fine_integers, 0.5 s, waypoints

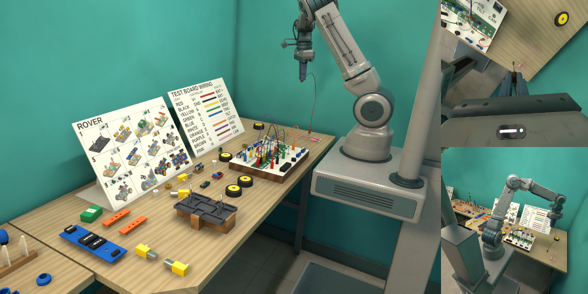R 415 -347 320, -5 -4 -100, 64 -77 0, 10. Base. Camera -73 1168 609, 47 -80 -38, -85 -52 2
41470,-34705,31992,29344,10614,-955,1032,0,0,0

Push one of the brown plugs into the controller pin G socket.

41403,-34980,31592,29394,10376,-980,0,-6,5,-5
